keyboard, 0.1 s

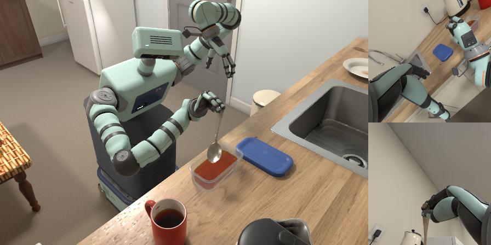R 104 461 672, 51 -6 -86, -24 -97 -7, 0, tips 13 35 104, 20 44 106, 4 43 105. L 120 451 900, 0 100 0, -71 0 70, 81, tips 13 10 103, 18 -89 104, 3 -90 105. Camera 616, 0 60 80, 100 0 0

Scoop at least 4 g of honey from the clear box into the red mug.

R> d7 f5 w6 e1
